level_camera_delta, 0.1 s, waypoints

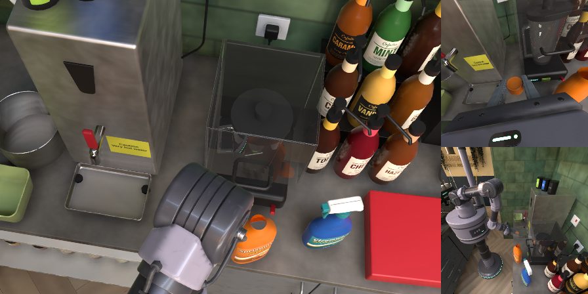R -23 1078 360, 2 58 82, 100 0 -3, 38. Camera 1303, 4 90 43, 100 -4 0

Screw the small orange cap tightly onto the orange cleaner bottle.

R578447479500478501490
